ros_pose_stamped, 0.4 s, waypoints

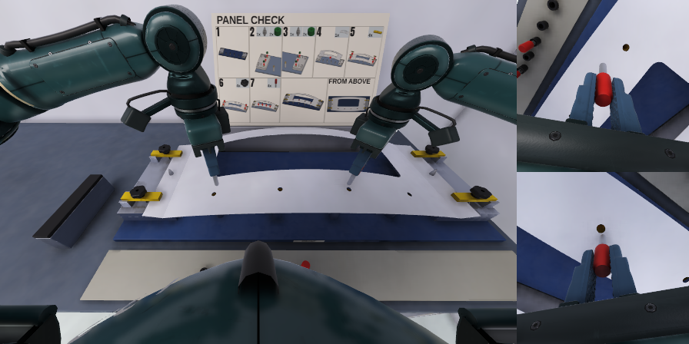R 398 -231 216, 1 0 -100, -71 71 0, 16. L 369 95 247, 0 -1 -100, 92 38 -1, 17. Base. Head 0 46. Camera 110 0 494, 70 0 -72, 0 -100 0
right_pose: {position: {x: 0.3979, y: -0.2305, z: 0.2159}, orientation: {x: -0.383, y: 0.924, z: 0.000, w: 0.004}}
right_gripper: {position: 0.0165}
left_pose: {position: {x: 0.3686, y: 0.0949, z: 0.2471}, orientation: {x: -0.555, y: -0.832, z: 0.004, w: 0.000}}
left_gripper: {position: 0.0167}
base: {forward: 0.0000, left: 0.0000, turn_left: 0.000}
head: {pan: 0.000, tilt: 0.798}

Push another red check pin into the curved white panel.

right_pose: {position: {x: 0.3976, y: -0.2307, z: 0.2162}, orientation: {x: -0.383, y: 0.924, z: 0.000, w: 0.004}}
right_gripper: {position: 0.0003}
left_pose: {position: {x: 0.3955, y: 0.1259, z: 0.2213}, orientation: {x: -0.485, y: -0.875, z: 0.001, w: -0.001}}
left_gripper: {position: 0.0000}
base: {forward: 0.0000, left: -0.0001, turn_left: 0.000}
